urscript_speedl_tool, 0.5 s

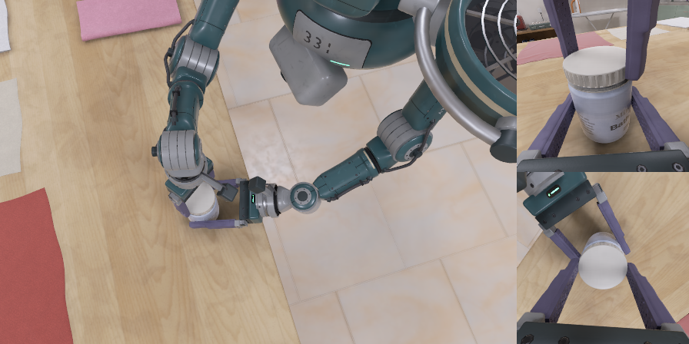R -112 865 278, 0 100 0, -59 0 -80, 66. L -121 928 278, -97 26 1, 1 0 100, 70. Camera 968, 1 93 36, 100 -1 0

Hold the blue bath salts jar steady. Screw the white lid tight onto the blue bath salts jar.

speedl(in_tool([0.000, 0.000, -0.002, 0.00, 0.00, -0.02]), a=5) # right
rq_move(89) # right
speedl(in_tool([0.001, -0.002, -0.032, 0.00, 0.00, 0.00]), a=5) # left
rq_move(0) # left
